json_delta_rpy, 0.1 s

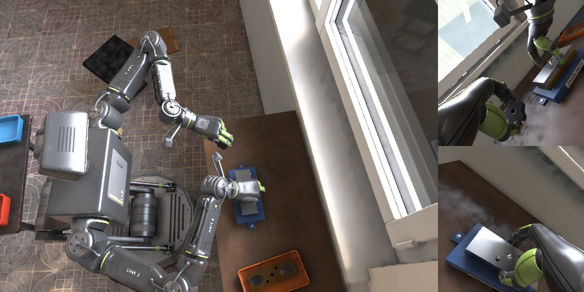R 529 -38 60, -4 5 -100, 99 12 -3, 51, tips 14 14 125, 23 80 126, 6 80 126, -10 43 56, -22 42 51. L 455 141 96, 48 -8 -87, -81 34 -48, 36, tips 15 -21 124, 24 -75 125, 6 -69 125, -10 -43 56, -22 -42 51. Base. Camera 504 -333 1158, -6 40 -92, 100 -2 -7

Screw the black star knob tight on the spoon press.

{"right": {"position": {"x": -0.4, "y": -0.1, "z": 7.1}, "grip": 0.62, "thumb": {"thumb_x": -0.2, "thumb_y": -5.6, "thumb_z": 0.1}, "index": {"index_x": 0.0, "index_y": 4.7, "index_z": 0.1}, "middle": {"middle_x": 0.0, "middle_y": 4.7, "middle_z": 0.2}, "ring": {"ring_x": 0.0, "ring_y": -0.1, "ring_z": 1.0}}, "left": {"grip": 0.21}}
